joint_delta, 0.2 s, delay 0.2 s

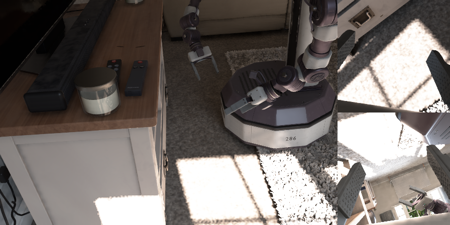R joints 55 34 -111 86 -25 20 -144, 344 -35 303, -29 72 -63, -96 -23 18, 88. L joints -47 84 -44 112 47 -1 -161, 283 417 394, 72 -24 -66, -62 -65 -44, 104. Torso joints 358. Camera 473 1398 1092, 5 -82 -57, -100 0 -8

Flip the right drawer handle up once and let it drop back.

R448514596523452364848488 L501499501500498500500500
